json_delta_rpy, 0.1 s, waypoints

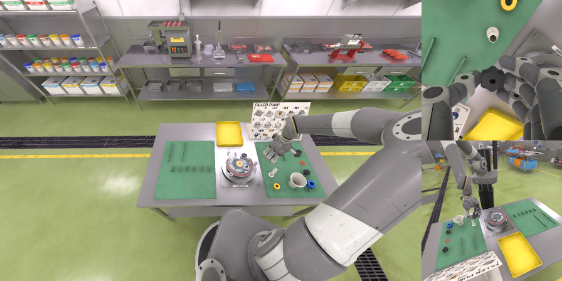R 567 21 167, 0 -1 -100, -84 55 0, 32, tips 0 -27 176, 30 20 177, 0 28 179, -30 20 177. Base. Camera 8 187 910, 55 25 -80, 41 -91 0

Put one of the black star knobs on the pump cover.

{"arm": {"position": {"x": -13.1, "y": 32.8, "z": 0.9}, "rotation": {"roll": 0.3, "pitch": 0.0, "yaw": 12.5}, "grip": 0.10, "thumb": {"thumb_x": 0.0, "thumb_y": 5.3, "thumb_z": -1.4}, "index": {"index_x": 0.0, "index_y": 0.1, "index_z": 0.0}, "middle": {"middle_x": 0.0, "middle_y": -10.1, "middle_z": -2.6}, "ring": {"ring_x": 0.0, "ring_y": 0.1, "ring_z": -0.1}}, "base": {"forward": -0.3, "left": 0.0, "turn_left": -0.1}}
